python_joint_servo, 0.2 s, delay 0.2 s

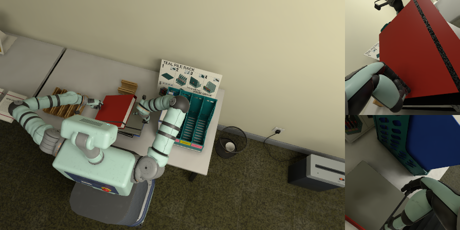R joints 114 38 -123 113 -88 41 -14, 391 -33 195, 3 69 -72, -5 -72 -70, 70, tips 13 -3 105, 18 80 105, 3 81 105. L joints 41 79 -69 106 137 -24 -60, 409 251 123, 6 -24 -97, -49 84 -24, 0, tips 18 -36 68, 16 -33 102, 6 -37 62. Torso joints 299. Base. Camera -165 -335 1523, 43 7 -90, 27 -96 5
right.servo_j([1.998, 0.657, -2.153, 1.980, -1.534, 0.713, -0.242])
right.gripper.move(0.070)
right.move_thumb(0.013, -0.003, 0.105)
right.move_index(0.018, 0.080, 0.105)
right.move_middle(0.003, 0.081, 0.105)
left.servo_j([0.710, 1.375, -1.197, 1.854, 2.387, -0.424, -1.051])
left.gripper.move(0.000)
left.move_thumb(0.018, -0.036, 0.068)
left.move_index(0.016, -0.033, 0.102)
left.move_middle(0.006, -0.037, 0.062)
torso.move(0.299)
base.move(0.000, 0.000, 0.000)

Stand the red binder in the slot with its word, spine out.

right.servo_j([2.000, 0.659, -2.153, 1.984, -1.535, 0.713, -0.240])
right.move_thumb(0.013, -0.002, 0.105)
right.move_middle(0.003, 0.080, 0.105)
left.servo_j([0.702, 1.360, -1.207, 1.849, 2.371, -0.408, -1.059])
left.move_thumb(0.018, -0.037, 0.068)
left.move_index(0.013, -0.045, 0.106)
